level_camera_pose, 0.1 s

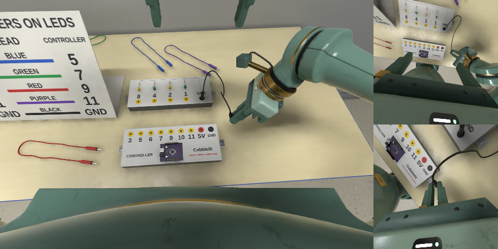R 137 372 189, -36 93 -8, 34 21 92, 9. L 17 130 230, 0 100 0, 100 0 0, 110. Base. Head 0 66. Camera 473, 0 91 41, 100 0 0
R534593297464593492534521592009 L504532308500600500600500500110 B500500500 E500500

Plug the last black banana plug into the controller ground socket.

R531593297455589495525518595000 L504532307
